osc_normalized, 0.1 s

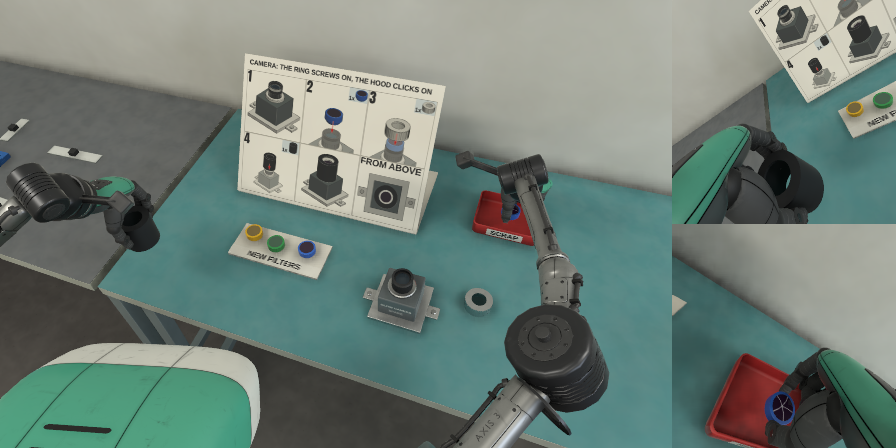R 712 -515 851, 0 0 -100, 86 -51 0, 18, tips 15 24 124, 15 69 125, 6 45 62, -10 43 56, -22 41 51. L 595 179 973, 0 0 -100, -99 17 0, 49, tips 16 -13 124, 24 -78 125, 7 -76 126, -10 -43 56, -22 -42 51. Camera 30 -218 1636, 64 5 -77, 1 -100 -6

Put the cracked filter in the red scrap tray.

[0.019, -0.009, -0.029, 0.002, 0.005, -0.057, 0.94, 0.000, 0.000, 0.000, 0.000, 0.000, 0.000, 0.000, 0.000, 0.000, 0.000, 0.000, 0.000, 0.000, 0.000, 0.000, 0.000, 0.000, 0.000, 0.000, 0.000, 0.000, 0.28, 0.000, 0.000, 0.000, 0.000, 0.000, 0.000, 0.000, 0.000, 0.000, 0.000, 0.000, 0.000, 0.000, 0.000, 0.000]
